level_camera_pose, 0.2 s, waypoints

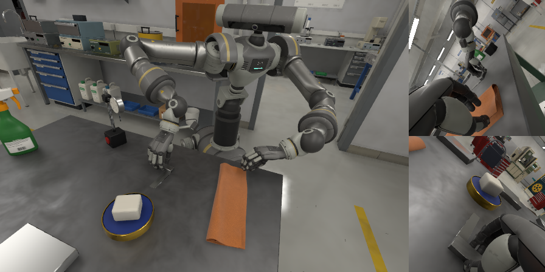R -112 438 497, -1 100 -4, -45 -4 -89, 15, tips 12 25 105, 18 52 106, 3 53 105, -11 53 101, -24 49 92. L 179 423 481, -45 88 -15, 89 44 -6, 20, tips 17 -35 104, 17 -68 106, 3 -68 105, -11 -68 102, -23 -70 91. Camera 453, 3 53 84, 100 -6 0
R472610374499600496455496411015t500500500i500500500m500500500r500500500l500500500 L545606370455588485589544494020t500500500i500500500m500500500r500500500l500500500

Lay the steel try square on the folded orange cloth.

R472607374499600496455496411000t502517495i499491497m500495498r500499500 L547603371455588485589544494020
